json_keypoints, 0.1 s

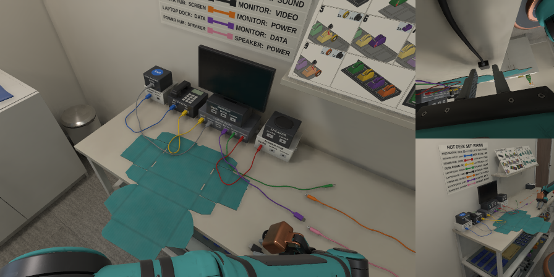R 511 -193 845, -12 76 -64, -99 -15 1, 31. Camera 226 -213 1555, 53 43 -73, 66 -76 3
{"arm": {"points": [525.4, -284.8, 921.3, 536.6, -189.5, 844.9, 486.4, -196.9, 845.2]}}

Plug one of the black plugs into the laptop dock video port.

{"arm": {"points": [525.0, -279.9, 912.3, 536.3, -184.6, 835.8, 486.1, -192.0, 836.1]}}
